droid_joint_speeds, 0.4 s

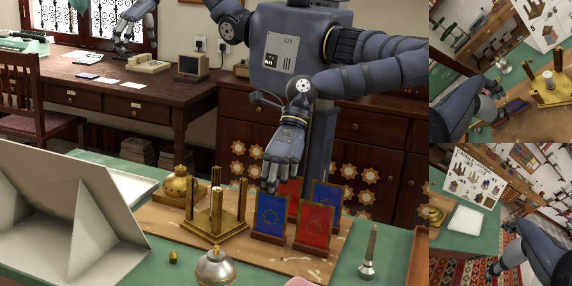R joints -13 136 28 121 102 -50 57, 473 -243 1155, 0 0 -100, 100 0 0, 96, tips 15 -12 123, 21 106 124, 4 106 125, -13 107 122, -28 104 102. L joints 104 63 -115 110 55 -63 77, 555 331 947, 0 0 -100, -95 -32 0, 23, tips 15 -28 125, 24 -66 125, 6 -66 125, -10 -40 66, -21 -40 59. Torso joints 679. Base. Camera 1367 899 1433, -68 -63 -37, -69 72 4

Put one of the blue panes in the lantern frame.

[0.01, 0.00, 0.00, 0.00, 0.00, 0.00, 0.00, 0.00, 0.000, 0.000, 0.000, 0.000, 0.000, 0.000, 0.000, 0.000, 0.000, 0.000, 0.000, 0.000, 0.000, 0.000, 0.000, -0.15, -0.02, -0.02, -0.03, -0.15, 0.09, 0.10, 0.89, 0.000, -0.009, 0.000, 0.000, 0.011, 0.000, -0.001, 0.011, 0.000, 0.000, 0.000, 0.000, 0.000, 0.000, 0.000, 0.000, 0.000, 0.000, 0.000]
